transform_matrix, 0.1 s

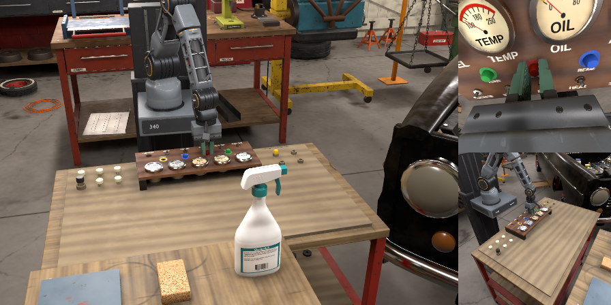R 400 124 81, 0 1 -100, 5 -100 -1, 15. Base. Camera 1925 -62 845, -88 15 -45, 17 98 0
matrix: 0.999 0.054 0.004 0.400 0.054 -0.999 0.006 0.124 0.004 -0.005 -1.000 0.081; gripper: 0.015
base: 0.000 0.000 0.000

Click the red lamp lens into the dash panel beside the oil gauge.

matrix: 0.999 0.054 0.005 0.400 0.054 -0.999 0.006 0.124 0.005 -0.005 -1.000 0.076; gripper: 0.006
